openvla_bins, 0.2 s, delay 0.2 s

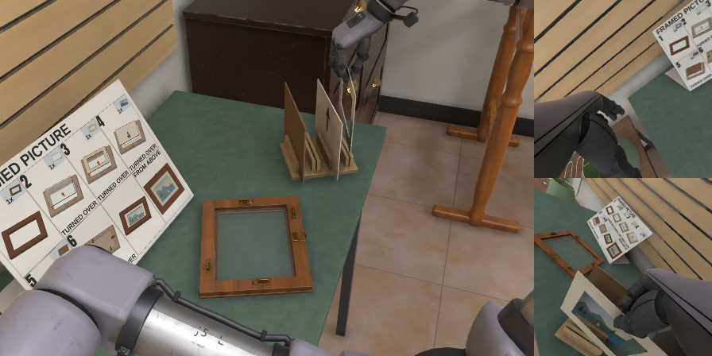R 180 -226 1234, 1 78 63, -98 13 -14, 0, tips 15 41 125, 21 55 125, 5 53 126, -11 50 121, -29 51 109. L -262 253 565, 1 78 62, 94 20 -26, 96, tips 15 12 123, 26 -105 124, 5 -106 125, -16 -106 122, -40 -102 103. Camera 1667, -1 -78 -62

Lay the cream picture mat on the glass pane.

127 110 114 128 128 128 0 128 128 128 128 128 128 128 128 128 128 128 128 128 128 128 128 128 128 128 128 128 255 128 128 128 128 128 128 128 128 128 128 128 128 128 128 128
